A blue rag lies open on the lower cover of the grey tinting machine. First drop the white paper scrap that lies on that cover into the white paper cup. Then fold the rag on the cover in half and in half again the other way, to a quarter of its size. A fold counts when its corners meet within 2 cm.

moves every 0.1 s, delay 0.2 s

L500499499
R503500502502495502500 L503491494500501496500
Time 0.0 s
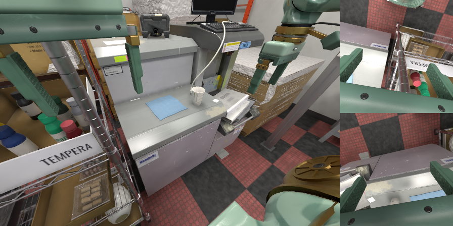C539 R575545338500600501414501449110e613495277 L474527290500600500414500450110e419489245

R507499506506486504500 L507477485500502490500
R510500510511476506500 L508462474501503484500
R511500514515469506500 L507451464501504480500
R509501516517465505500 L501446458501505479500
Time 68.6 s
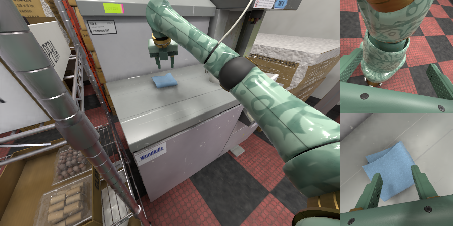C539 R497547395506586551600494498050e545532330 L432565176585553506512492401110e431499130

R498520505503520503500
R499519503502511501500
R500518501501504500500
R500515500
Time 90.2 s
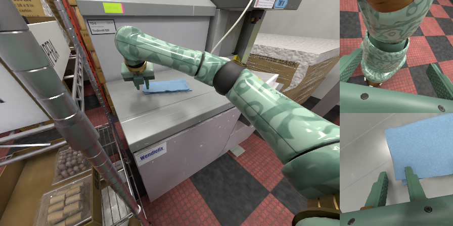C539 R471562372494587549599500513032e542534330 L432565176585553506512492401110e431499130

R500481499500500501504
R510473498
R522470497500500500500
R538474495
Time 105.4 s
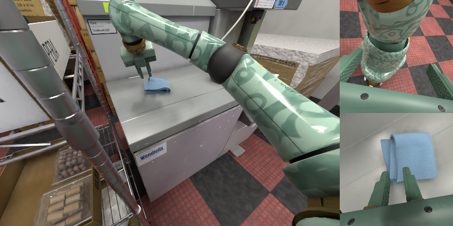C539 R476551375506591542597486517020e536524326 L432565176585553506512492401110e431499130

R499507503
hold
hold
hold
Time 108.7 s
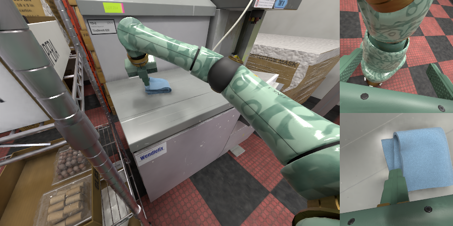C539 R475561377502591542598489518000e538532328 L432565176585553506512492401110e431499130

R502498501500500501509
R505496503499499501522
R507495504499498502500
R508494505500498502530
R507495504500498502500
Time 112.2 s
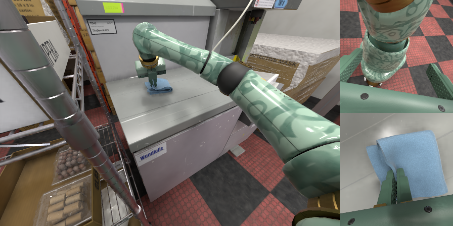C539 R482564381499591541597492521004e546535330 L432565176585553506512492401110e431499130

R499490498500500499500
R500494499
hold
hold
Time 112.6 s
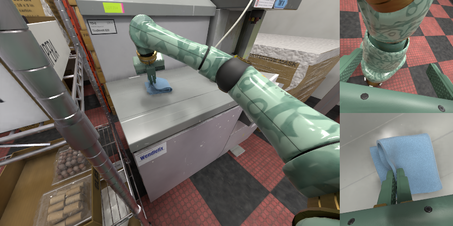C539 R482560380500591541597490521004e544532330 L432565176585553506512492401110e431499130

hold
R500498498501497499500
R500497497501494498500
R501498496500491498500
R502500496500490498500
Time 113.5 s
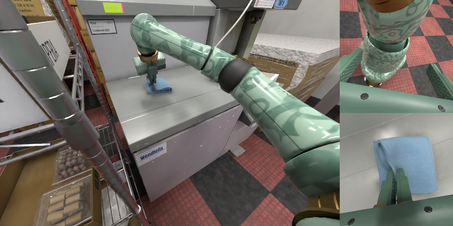C539 R482559378497591542593487534004e546533330 L432565176585553506512492401110e431499130

R501500499
hold
hold
R500499500500499500500
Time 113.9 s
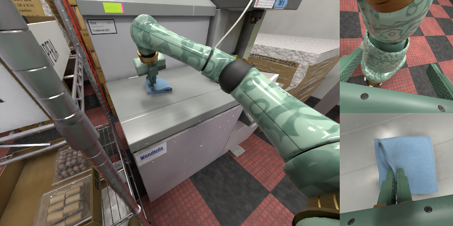C539 R482560378497591542592486537004e547533330 L432565176585553506512492401110e431499130

R500500500
R501502500
R503503500
R503504501
R503503501
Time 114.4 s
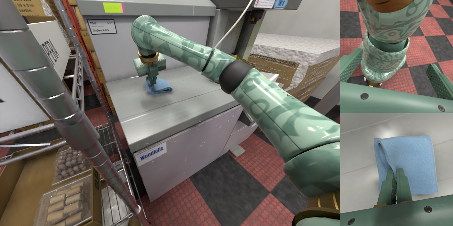C539 R482560378497591542592486537004e547534330 L432565176585553506512492401110e431499130

hold
hold
R497498498500500500514
R494497497500500500532
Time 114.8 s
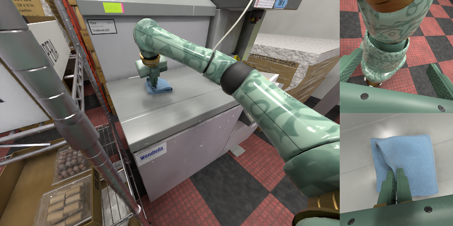C539 R483561378497591542592486537004e548535331 L432565176585553506512492401110e431499130

R492496496
R491494496
R493490497
R496485497500500500504
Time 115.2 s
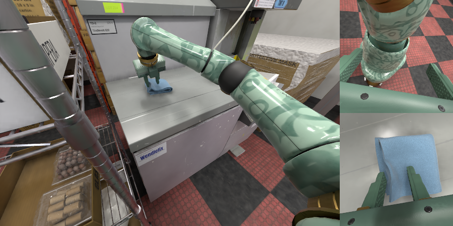C539 R481561378497591542592486537036e546534330 L432565176585553506512492401110e431499130

R499480497
R500475496501501501500
R502470492502502503500
R507466487503503505500
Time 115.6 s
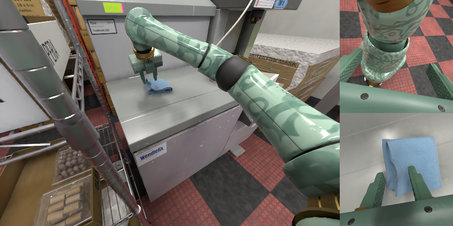C539 R479555377497591542592486537040e543531329 L432565176585553506512492401110e431499130

R518470483502504506500
R528478479502504507500
R536487477501504507500
R538493477501503506500
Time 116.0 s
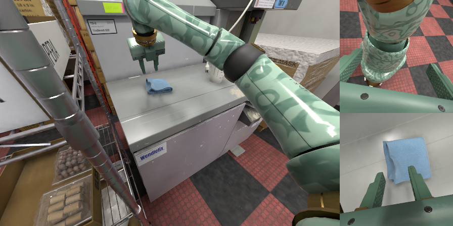C539 R482542372493589545594491533040e548524329 L432565176585553506512492401110e431499130

R534496480500503504500
R527497484500502503500
R515499491
R506500496
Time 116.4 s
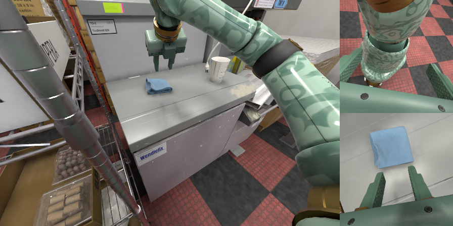C539 R496538362487587548596499528040e567522328 L432565176585553506512492401110e431499130

hold
hold
R491503504498500499500
R479506509498500498500
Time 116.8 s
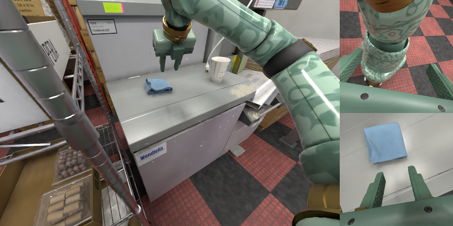C539 R500538360486586548596500528040e572522327 L432565176585553506512492401110e431499130

R468510514497500496500
R463512516497500495500
R462515517496499495500
R464517517497499495500
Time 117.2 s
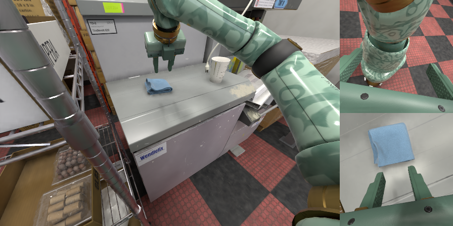C539 R493540363489588545596498528040e563522329 L432565176585553506512492401110e431499130

R474519514499500495500
R485519510502500495500
R494518507502500496500
R498514504502500497500
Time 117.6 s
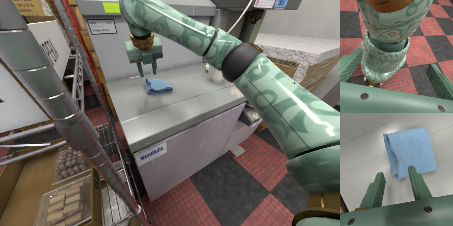C539 R479547370496591540595492529040e544524328 L432565176585553506512492401110e431499130

R499508502
R500502500
hold
hold
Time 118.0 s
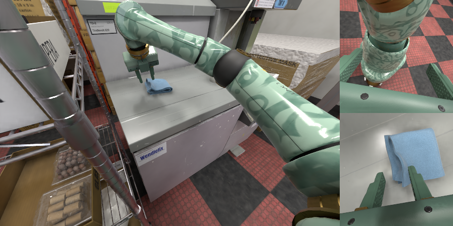C539 R477554373501591542595486528040e540528328 L432565176585553506512492401110e431499130

R504502501500500499493
R508505502500500498483
R512508503501500498500
R513510503501500498500
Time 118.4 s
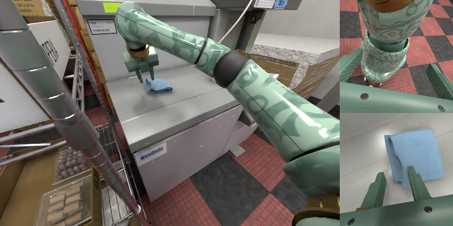C539 R477554373501591543595486528033e541528329 L432565176585553506512492401110e431499130

R510511502
R505510501
R502510500
R500510499
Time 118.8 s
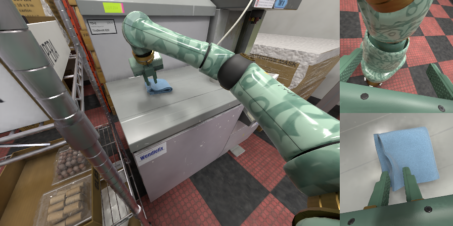C539 R482558374503590543594483528023e545531330 L432565176585553506512492401110e431499130

R500509499
R500506499500500500506
R499504499500500501500
R498502499499500502505
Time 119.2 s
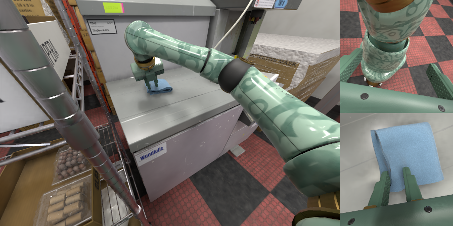C539 R482562374503590543594483528023e546533330 L432565176585553506512492401110e431499130

R498500499499500503500
R497499499499500503506
R497499498499500503500
R497498498499500504500
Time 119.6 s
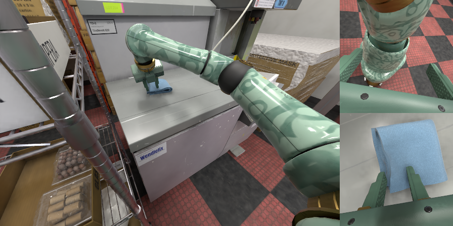C539 R481564374501590543595486528035e546534330 L432565176585553506512492401110e431499130

R498493499
R499486500
R499478499
R500474497
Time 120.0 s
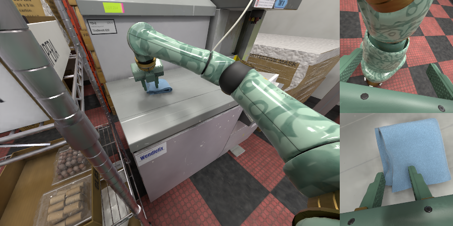C539 R480563373497591541595490528041e547534330 L432565176585553506512492401110e431499130

R501468493502500501500
R504465489503500502500
R512466485503499504500
R522471482503499505500
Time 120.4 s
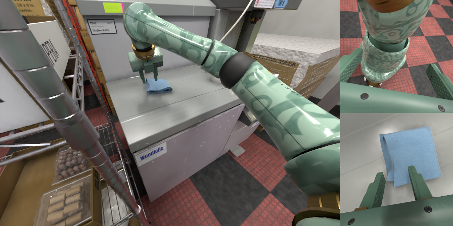C539 R480552372496591542595491528041e546528329 L432565176585553506512492401110e431499130

R533480481502500505500
R540487482501500505500
R538492485501500505500
R530495488
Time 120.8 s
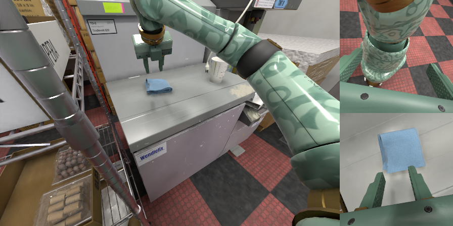C539 R486541366491588546596495529041e557522329 L432565176585553506512492401110e431499130

R516497493500500501500
R506499497
hold
hold
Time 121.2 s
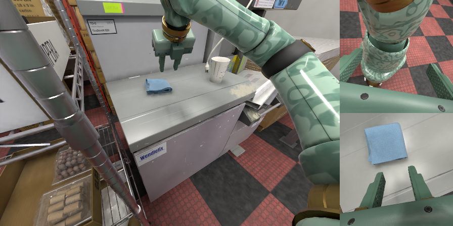C539 R500538360486586548596500529041e571522327 L432565176585553506512492401110e431499130

hold
hold
hold
hold
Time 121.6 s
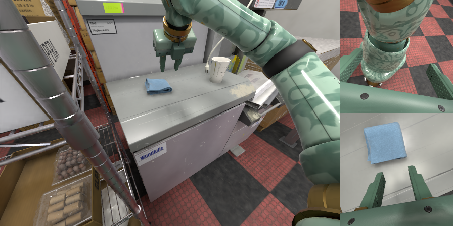C539 R500538360486587548596500529041e572522327 L432565176585553506512492401110e431499130

hold
hold
hold
hold
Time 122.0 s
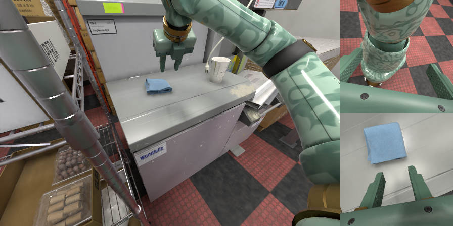C539 R500538360486587548596500529041e572522327 L432565176585553506512492401110e431499130

done
